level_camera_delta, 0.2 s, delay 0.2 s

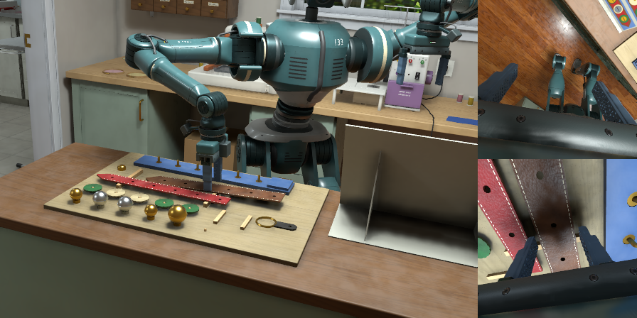R -35 537 1243, 5 100 -2, 32 0 95, 61. L 512 259 1380, 0 100 0, -97 0 -23, 110. Base. Camera 581, 2 35 94, 100 -6 0

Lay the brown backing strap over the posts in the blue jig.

R500507500500499500500 B500500500
